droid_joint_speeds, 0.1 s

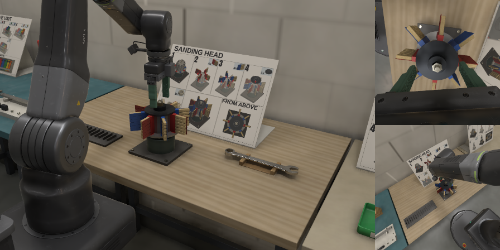R joints -12 29 93 0 58 93, 510 25 180, 0 0 -100, 99 16 0, 84. Torso joints 477. Base. Camera -416 -582 603, 79 44 -42, 49 -87 1

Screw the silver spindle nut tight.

[-0.02, -0.27, -0.19, -0.02, 0.44, 0.03, 0.00, 0.000, 0.000, 0.000, 0.00]
